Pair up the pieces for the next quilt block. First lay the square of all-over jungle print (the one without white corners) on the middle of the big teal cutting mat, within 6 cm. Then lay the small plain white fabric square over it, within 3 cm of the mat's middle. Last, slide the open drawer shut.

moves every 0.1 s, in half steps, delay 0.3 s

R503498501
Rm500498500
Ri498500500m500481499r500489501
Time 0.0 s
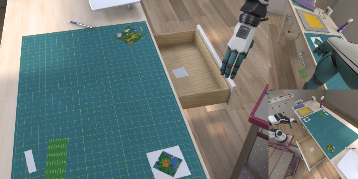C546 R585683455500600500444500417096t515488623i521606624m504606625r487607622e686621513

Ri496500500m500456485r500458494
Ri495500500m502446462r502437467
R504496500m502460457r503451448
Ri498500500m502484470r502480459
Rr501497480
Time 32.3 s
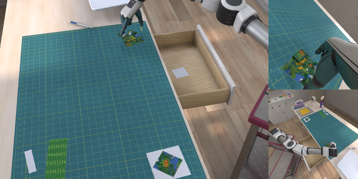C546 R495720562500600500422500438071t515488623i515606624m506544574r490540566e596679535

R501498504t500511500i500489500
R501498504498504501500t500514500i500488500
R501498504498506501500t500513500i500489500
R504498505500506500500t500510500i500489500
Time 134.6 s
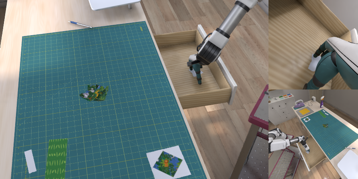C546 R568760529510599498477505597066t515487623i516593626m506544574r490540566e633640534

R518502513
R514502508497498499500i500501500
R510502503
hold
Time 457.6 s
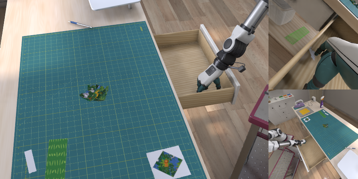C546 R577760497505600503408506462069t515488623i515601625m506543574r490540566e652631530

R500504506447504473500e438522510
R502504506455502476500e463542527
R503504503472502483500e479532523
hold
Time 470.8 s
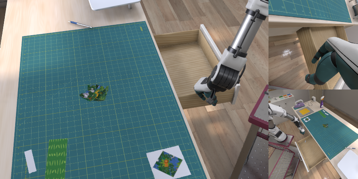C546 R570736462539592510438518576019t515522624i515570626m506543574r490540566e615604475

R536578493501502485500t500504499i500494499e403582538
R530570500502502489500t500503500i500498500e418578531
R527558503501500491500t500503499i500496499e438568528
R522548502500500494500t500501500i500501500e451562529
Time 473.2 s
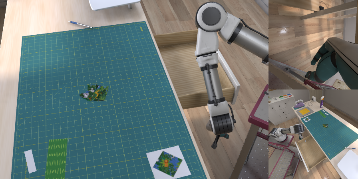C546 R591785459564576512446533577010t515529624i516564625m506543574r490540566e567664497

hold
hold
R499490498
R499480496
R495470498499500503500
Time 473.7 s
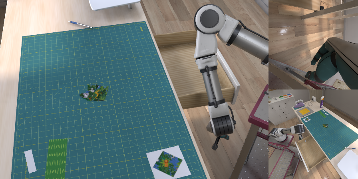C546 R592786459563576512446533577010t515529624i516564625m506543574r490540566e566666497

R492462496500502504500
R488452496500502504500
R484444497500502506500
R480438499500502506500
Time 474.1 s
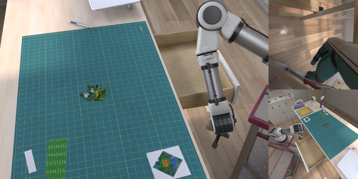C546 R591782458563577512446533577010t515529624i516564625m506543574r490540566e567663497

R480436499500502506500t500499500i500501500
R480436499500500506500
R480432499500500506500t499493500i499507500
R477430502499500509500t500494500
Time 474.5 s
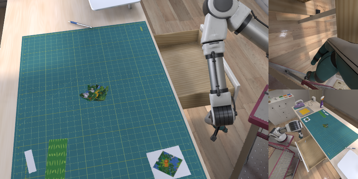C546 R587771457559580511445530578010t515529624i516564625m506543574r490540566e573651497

R474426505500500511500t500494500i499506500
R472424506499500513500t501492500i500508500
R471424507499500513500t500494500i500505500
R473430508498500511500t500489500i500510500
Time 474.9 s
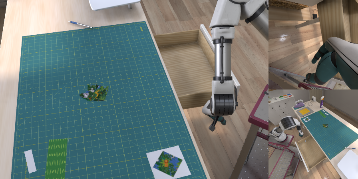C546 R581756457554583511444527578019t515523624i515571625m506543574r490540566e583637496

R473436508498500511500t500495500i500505500
R473448512499498513500t500489500i500512500
R474462521499496513500t500496500i500504500
R474474533496490517500t500488500i500512500
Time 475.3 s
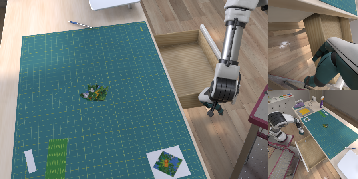C546 R574741459546588510441522578033t515513624i515580625m506543574r490540566e598623496

R474480546491484521500t500495500i500504500
R479486559489480521500t500488500i500512500
R484488570489478523500t500494500i500505500
R489490574489478523500t500489499i500510498
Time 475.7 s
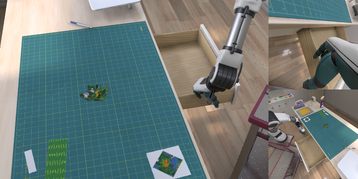C546 R568735464536593509435518574049t515503624i515591626m506543574r490540566e609617497

R494492570489478521500t500493499
R502494561489476517500t500494499i500506499
R507498553492472512500i500503499
R509502548495470508500
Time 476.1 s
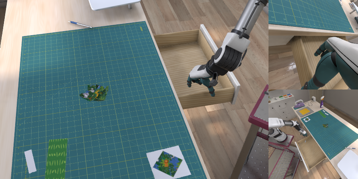C546 R563733478520598506422512561066t515492624i515601625m506543574r490540566e628614506

R511506547494470507500e566532546
R512510544493470505500e564536546
R514514542495470504500
R513516536495470504500
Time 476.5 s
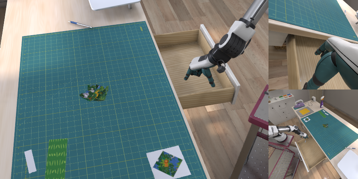C546 R563733490511599504410509543070t515488623i515603624m506543574r490540566e645618516

R514518531495470504500
R514518525495470504500
R518518519497468503500
R526522507498468501500e520510508
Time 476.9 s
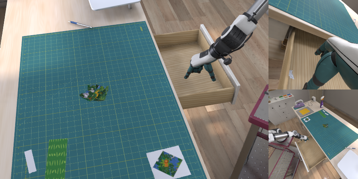C546 R566737498508600502403508521070t515488623i515603625m506543574r490540566e658624523

R536528499498468501500e516510509
R540532492498470501500e511508507
R540534487500470500500
R535536485500472500500
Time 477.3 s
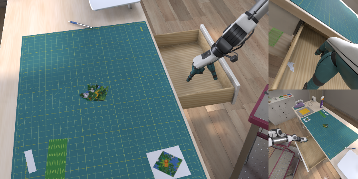C546 R570742500507600501400507497070t515488623i515603625m506543574r490540566e663627526

R527538488500476500500
R520538490500482500500
R516536492499486498500
R511528494499490498500
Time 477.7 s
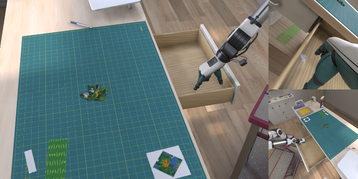C546 R577750498506600503403506476070t515488623i515603625m506543574r490540566e665629528

R505520496500492500500
R503510497
hold
hold
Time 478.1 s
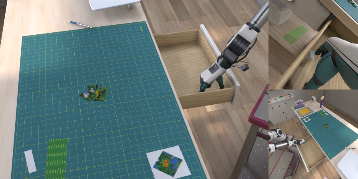C546 R580758497506600503406507467070t515488623i515603625m506543574r490540566e663636533

R503496501
hold
hold
hold
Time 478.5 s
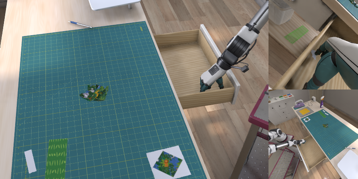C546 R580759496506600503406507466070t515488623i515603625m506543574r490540566e663638535

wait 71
R502502499e504518511
R501508497e505528519
R501510497
R501506497
R502506499i501503499
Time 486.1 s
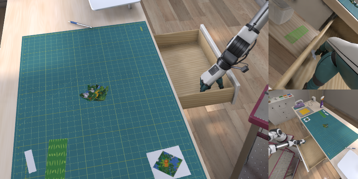C546 R580759496506600503406507466070t515488623i515603625m506543574r490540566e664639535

Ri501504499
R501504504501502497500
R498504507i501504499
R497504510501504497500i501501500
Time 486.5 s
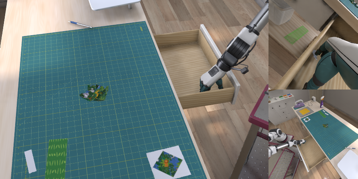C546 R579760496505600503406505466070t515488623i514603624m506543574r490540566e665643538

R496502512501506497500i501500500
R497502514501506497500
R497502514501506497500i499497501
R497502516501508497500
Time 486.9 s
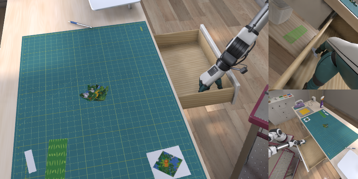C546 R579761497505600503406506468073t515488623i516609623m506543574r490540566e665643538

R498502518501510497500i498495502
R498502518501510497500i499494502
R496502518501512497500i499493502
R494502519501514497500
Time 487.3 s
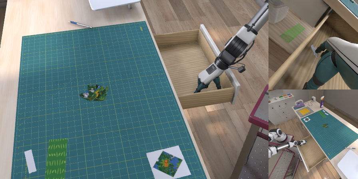C546 R577761500505600502404506472074t515488623i516610622m506543574r490540566e665644538

R495502521501514497500i498495502
R497504520501516497500i498498501
R497504520501516497500e509528514
R499504520501518497500e509526512
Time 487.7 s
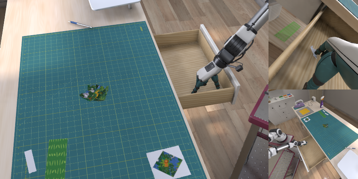C546 R576760503505600502402505480071t515488623i516604624m506543574r490540566e667646540

R499502520501520497500i499499500e506522511
R499502520501520497500e504520509
R497502520500520496500i499500500e502520510
R497502520500522496500i499502499e500522511
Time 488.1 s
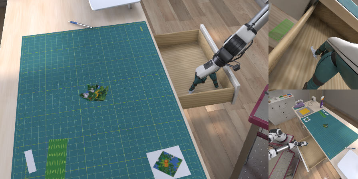C546 R574760507505600501400505491070t515488623i515604624m506543574r490540566e671651542

R496502518501524497500e498522511
R496502517501524497500i500502499e495522510
R496502517501524497500e493522511
R496502517499528498500i500504499
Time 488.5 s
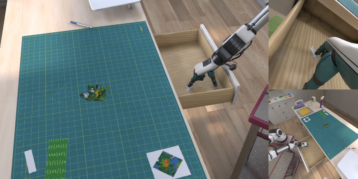C546 R573760511505600500400505506070t515488623i515603624m506543574r490540566e673655544

R498502518499530498500
R497502516499532498500i500504499
R497502516501534497500
R499502515501536497500e472504506
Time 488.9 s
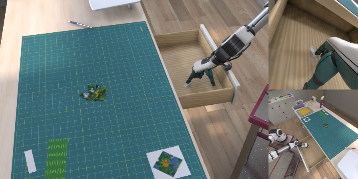C546 R572760514505600499403505524071t515488623i515604624m506543574r490540566e673660546

R499500513500538500500e464488501
R497498514500540500500i499498501
R497498514499540498500
R496498512499540498500i499497501
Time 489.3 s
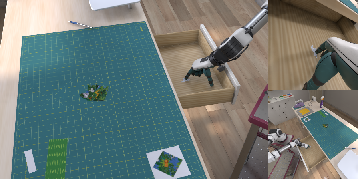C546 R571761517505600498412505548073t515488623i516609623m506543574r490540566e670663547

R496498512500540500500e462512508
R494500513500540500500i500498501e462514508
R494500513499540498500e451492499
R493500511499538498500e443472489
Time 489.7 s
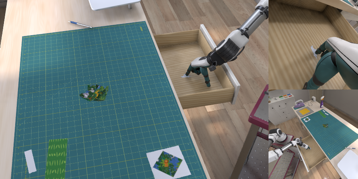C546 R570760520504600496429505571072t515488623i515606624m506543574r490540566e663662548

R495500510499536498500e448478492
R495500510499538498500
R495502510498538501500
R493502511498536501500i500501500
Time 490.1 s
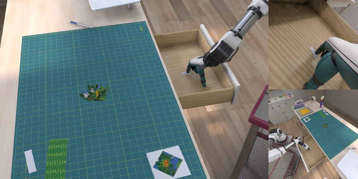C546 R568760523502600495452505588071t515488623i515605624m506543574r490540566e654661548

R494502513499536498500
R494502513499534498500e468514501
R496500512497534499500e474516503
R496500512498534501500e475516503
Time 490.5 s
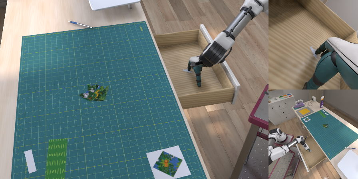C546 R566760525500600495477505597071t515488623i515606624m506543574r490540566e646661547

R496502512498534501500
R497502514497532499500
R499500513497530499500
R499500513498528501500e478494493
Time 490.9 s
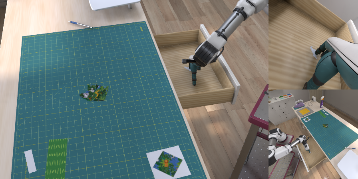C546 R565760528499600495502505600071t515488623i515605624m506543574r490540566e640663547

R499500513498528501500e474478486
R498500511498528501500e479484489
R500500511496526501500
R500500511498524501500
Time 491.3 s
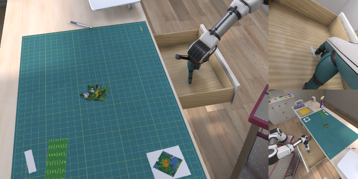C546 R563760530498600496523505597071t515488623i515605624m506543574r490540566e635663546

R500500513498522501500
R500500511498520501500i499502499
R502500510498518501500
R501500508498516501500
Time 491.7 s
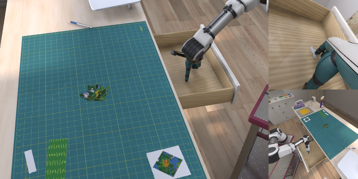C546 R563760533496600496541505591071t515488623i515605624m506543574r490540566e631661545

R503500507498514501500i500503499
hold
hold
hold
